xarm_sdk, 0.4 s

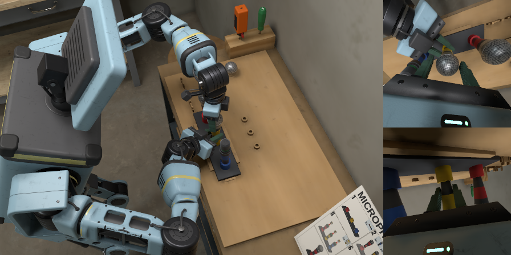R 522 46 77, 67 57 -47, -65 76 -1, 27. L 521 46 159, 0 0 -100, 33 94 0, 62. Base. Camera 430 -739 1291, 1 56 -83, 99 -11 -6
right.set_servo_cartesian([521.5, 45.6, 76.8, -178.3, 62.3, -137.6])
right.set_gripper_position(210)
left.set_servo_cartesian([521.3, 46.1, 159.2, 179.9, 0.2, 160.5])
left.set_gripper_position(482)
base.move(0.0, 0.0, 0.0)

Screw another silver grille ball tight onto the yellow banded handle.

right.set_servo_cartesian([521.7, 45.7, 76.9, -178.4, 62.2, -137.7])
right.set_gripper_position(135)
left.set_servo_cartesian([521.4, 46.1, 159.6, 180.4, 0.2, 211.3])
